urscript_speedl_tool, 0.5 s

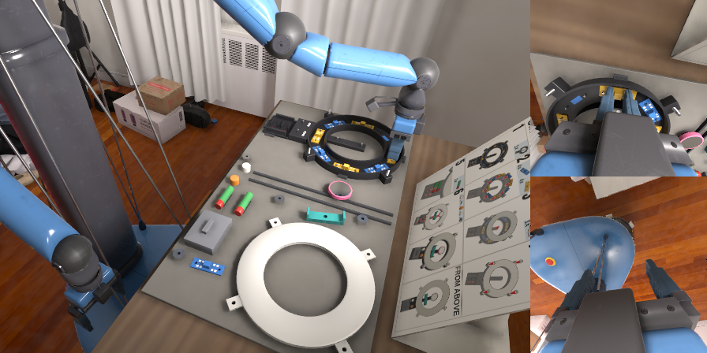R -369 839 416, 0 100 0, -47 0 -88, 94. L 361 601 743, 0 100 -1, -39 -1 -92, 20. Base. Camera 1393, 2 69 73, 100 -3 0

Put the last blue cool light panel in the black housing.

speedl(in_tool([0.000, 0.000, 0.000, 0.00, 0.00, 0.00]), a=5) # right
rq_move(0) # right
speedl(in_tool([-0.005, 0.008, -0.041, 0.00, 0.00, 0.04]), a=5) # left
rq_move(201) # left
set_base([0.000, 0.000, 0.000])
